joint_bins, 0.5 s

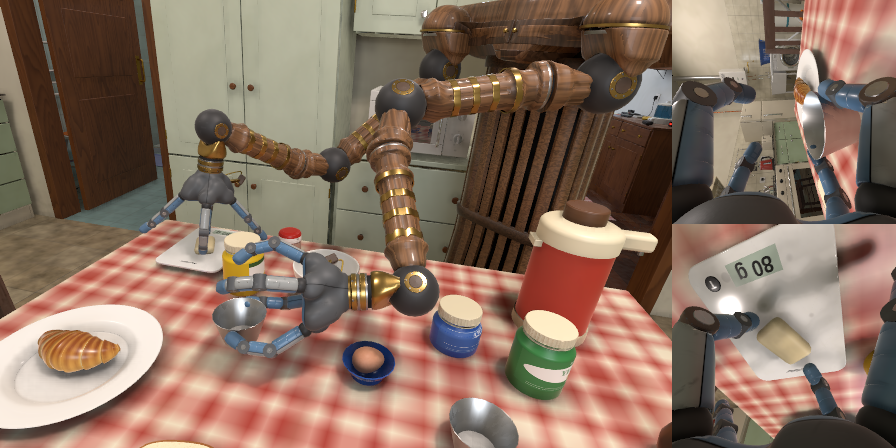R joints 14 45 -25 75 16 -108 -60, 845 -240 49, 14 -2 -99, 32 95 2, 91, tips 0 -55 179, 146 0 157, 0 55 179, -142 0 161. L joints -33 85 126 93 -2 -93 -82, 886 150 126, 82 -56 -12, -47 -54 -70, 111, tips 0 70 179, 61 0 178, 0 -61 178, -67 -2 179. Torso joints 259. Camera 1052 665 493, -51 -76 -40, -84 54 6

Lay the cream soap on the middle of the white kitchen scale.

129 129 129 135 129 123 129 118 128 128 128 127 128 128 128 128 128 129 128 129 110 148 137 181 158 149 128 141 128 128 128 128 128 128 128 128 128 128 128 128 129
